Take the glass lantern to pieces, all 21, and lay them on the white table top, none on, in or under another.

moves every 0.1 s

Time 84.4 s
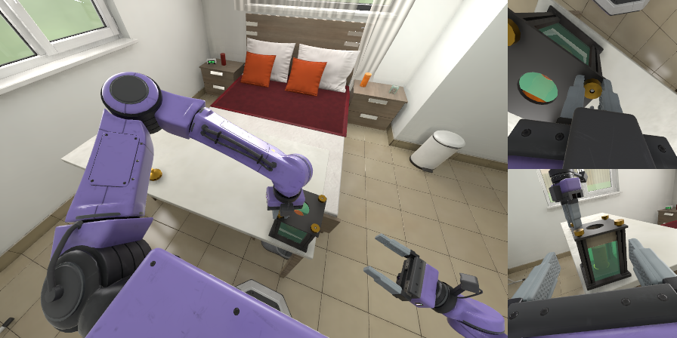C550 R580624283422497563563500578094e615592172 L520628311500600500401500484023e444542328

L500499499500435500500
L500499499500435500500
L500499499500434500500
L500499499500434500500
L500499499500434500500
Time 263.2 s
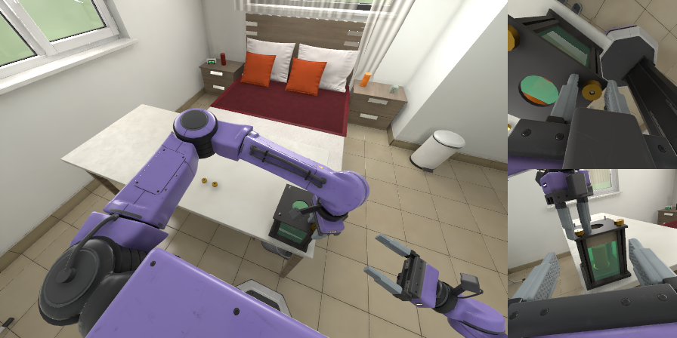C550 R580624283422497563563500578094e615592172 L545628300500600500502500400038e468562330

L500500500500501500500
L500500500500518500500
L499500500500542500500
L499500500500561500500
L499500500500569500500
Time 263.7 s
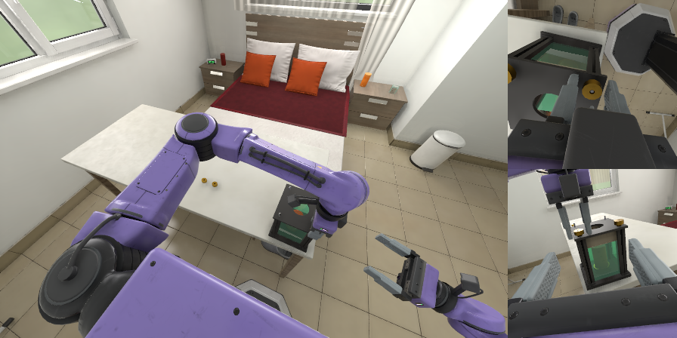C550 R580624283422497563563500578094e615592172 L545628300500600500452500413038e468565331

L500500500500571500500
L501500500500572500500
L500500500500572500500
L500500500500572500500
L500500500501571500500
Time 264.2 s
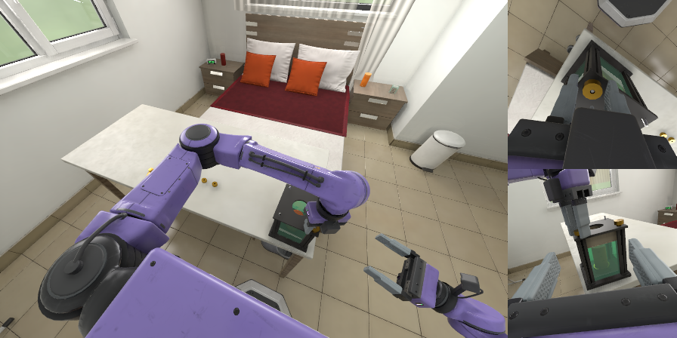C550 R580624283422497563563500578094e615592172 L545628300500600500400500506038e467573331

L500500500501571500500
L500500500500571500500
L499500500500572500500
L499500500500572500500
L499500500500571500500
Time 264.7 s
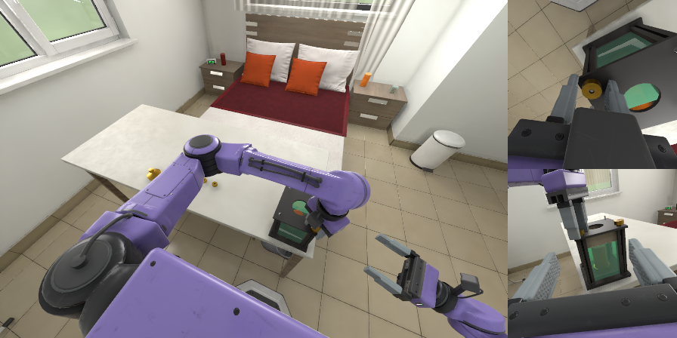C550 R580624283422497563563500578094e615592172 L545628300500600500452500588038e467580331

L500501500500554500500
L500500500500529500500
L500500500500510500500
hold
L500500500
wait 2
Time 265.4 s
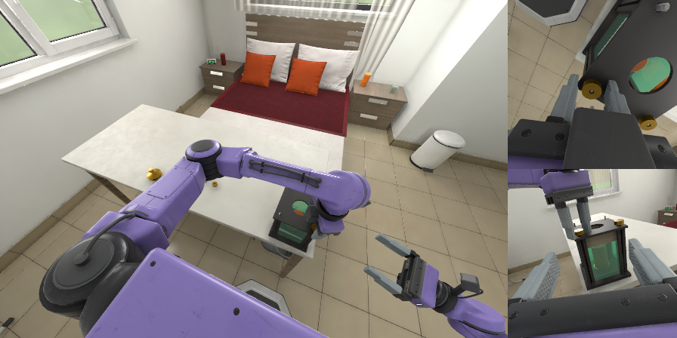C550 R580624283422497563563500578094e615592172 L545628300500600500498500600038e468584330

L500500500500500500497
L500500500500500500497
L500500500500500500497
hold
L500500500500500500497
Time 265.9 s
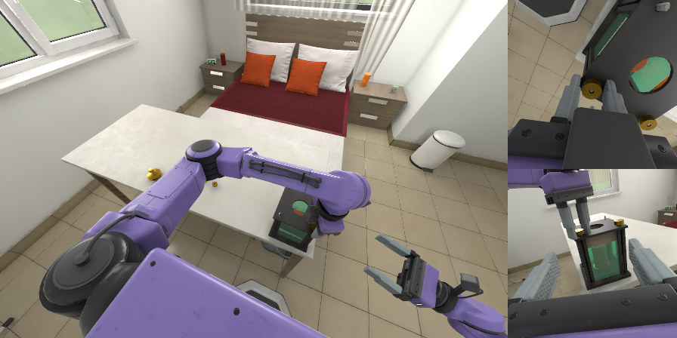C550 R580624283422496563563500578094e615592172 L545628300500600500498500600029e468584330

hold
L499500500500500500497
hold
L500500500500500500497
L500500500
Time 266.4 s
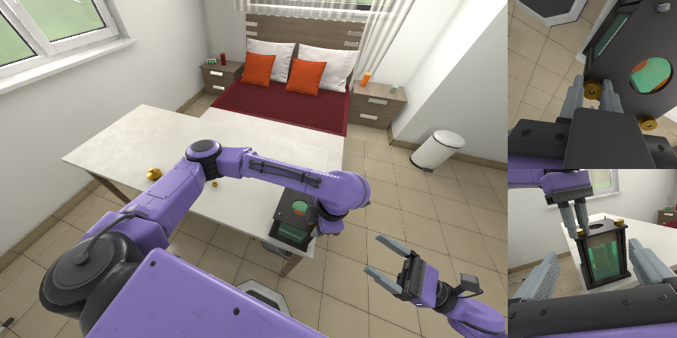C550 R580624283422497563563500578094e615592172 L545628300500600500498500600025e468584330

L500500500500500500497
hold
L500500500500500500497
L500500500500500500497
L500500500500500500497
L500500500500500500497
L500500500500500500497
L500500500500500500497
L500500500500500500497
L500500500500500500497
L500500500500500500497
L500500500500492500497
L500500500500470500497
L500500500500448500500
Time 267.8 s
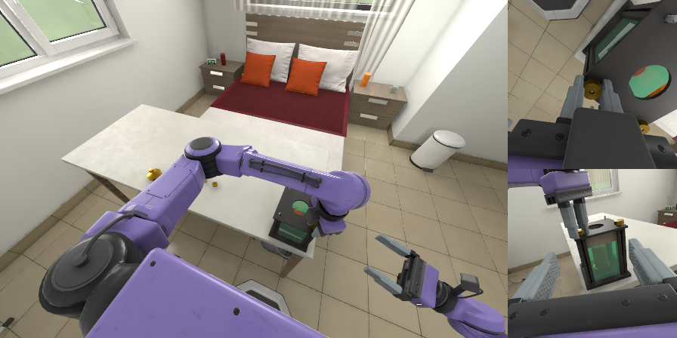C550 R580624283422497563563500578094e615592172 L545628299500600500477500597024e468582330

L500500500500435500500
L500500500500431500497
L500500500500430500497
L500500500500515500497
L500500500500540500497
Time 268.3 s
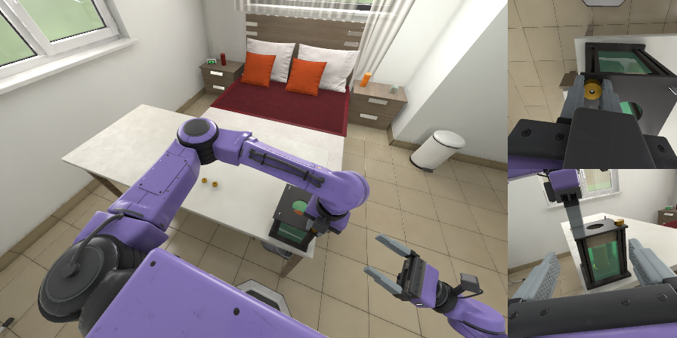C550 R580624283422496563563500578094e615592172 L545628300500600500424500565024e467569331

L500500500500541500497
L500500500500515500497
L500500500500503500497
L500500500500499500515
hold
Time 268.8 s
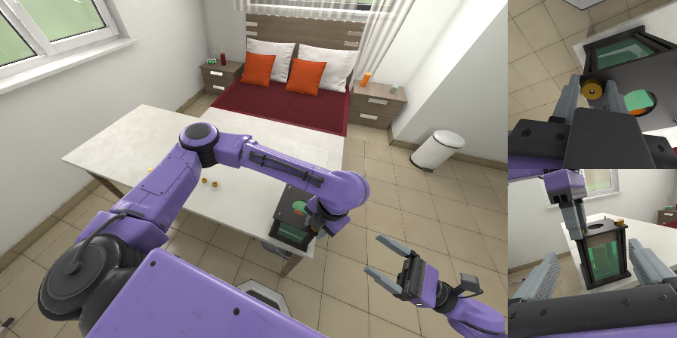C550 R580624283422497563563500578094e615592172 L545628300500600500440500580035e467572331

hold
hold
hold
L499500500500507500500
L499500500500528500500
L499500500500549500500
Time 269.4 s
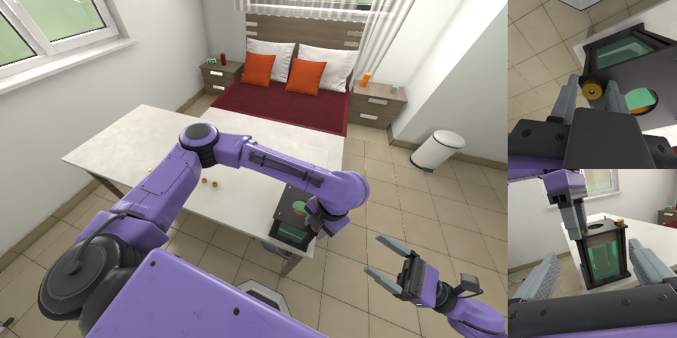C550 R580624283422496563563500578094e615592172 L545628299500600500444500583038e467573331

L500500500500562500500
L500500500500566500500
L500500501500560500500
L500500501500539500500
L500500500
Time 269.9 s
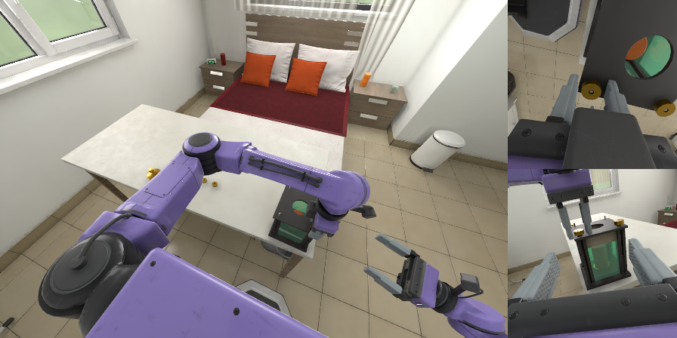C550 R580624283422497563563500578094e615592172 L545628300500600500536500593038e467579331

hold
hold
L500500500500500500500
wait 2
L499500500500500500497
L499500500500500500497
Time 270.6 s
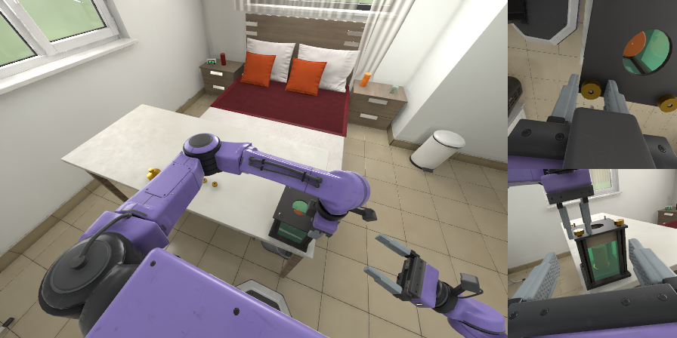C550 R580624283422497563563500578094e615592172 L545628300500600500539500592037e468580331

L500500500500500500497
hold
L500500500500500500497
hold
L499499500500500500497
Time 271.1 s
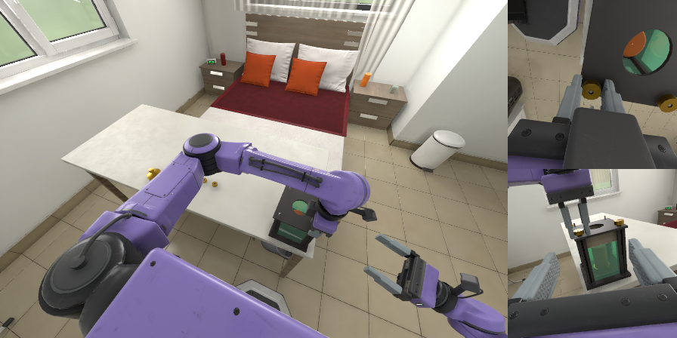C550 R580624283422496563563500578094e615592172 L545628300500600500539500592029e467580331

hold
L500500500500500500497
hold
L500500500500500500497
hold
L500500500500500500497
L500500500500500500497
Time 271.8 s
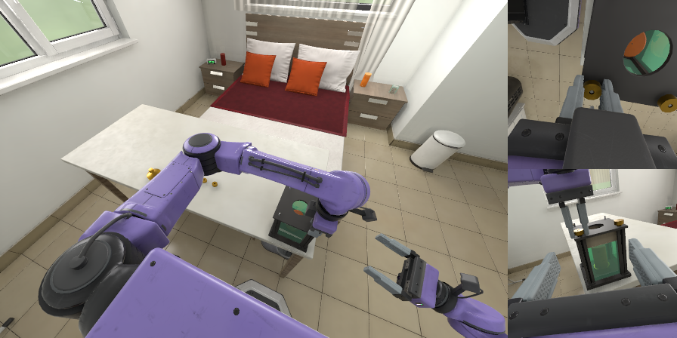C550 R580624283422497563563500578094e615592172 L545628300500600500539500592025e467579331

L500500500500500500497
L500500500500500500497
L500500500500500500497
L500500500500500500497
L500500500500500500497
L500500500500500500497
L500500500500500500497
L500500500500500500497
L500500500500500500497
L500500500500500500497
L500500500500500500497
L500500500500500500497
L500500500500498500497
L500500500500494500497
L500500500500490500500
L501500500500488500500
L501500500500488500500
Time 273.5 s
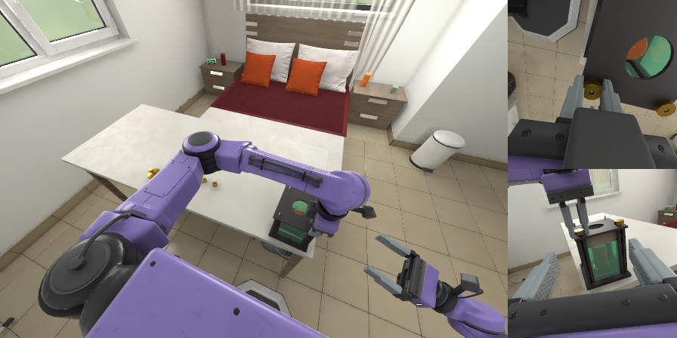C550 R580624283422497563563500578094e615592172 L545628300500600500530500595025e468578331

L501500500500487500500
L500500500500487500500
L500500500500487500500
L500500500500487500497
L500500500500487500497
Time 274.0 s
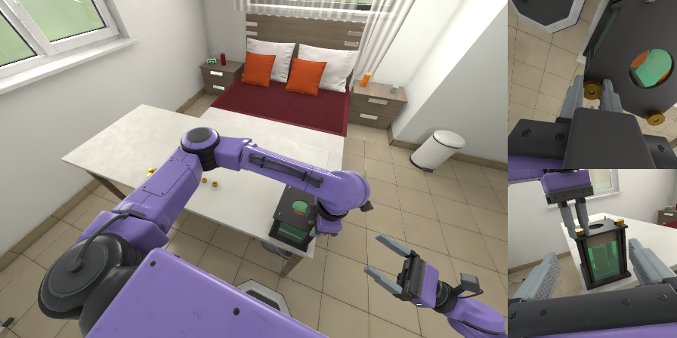C550 R580624283422497563563500578094e615592172 L545628300500600500510500599025e467575331

L500500500500487500497
L500500500500487500497
L500500500500487500497
L500500500500487500497
L500500500500487500500
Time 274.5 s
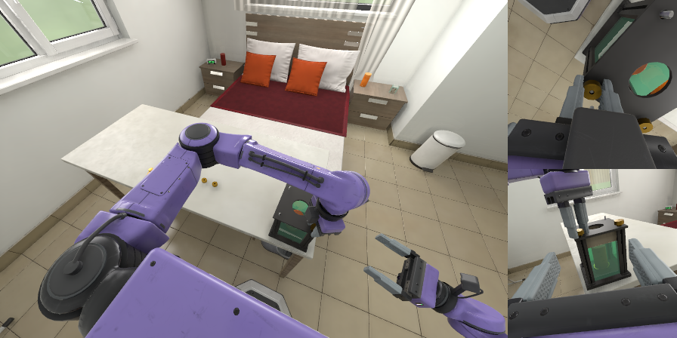C550 R580624283422497563563500578094e615592172 L545628299500600500492500600025e467572331

L500500500500487500497
L500500500500487500497
L500500500500488500500
L500500500500488500497
L500500500500487500497
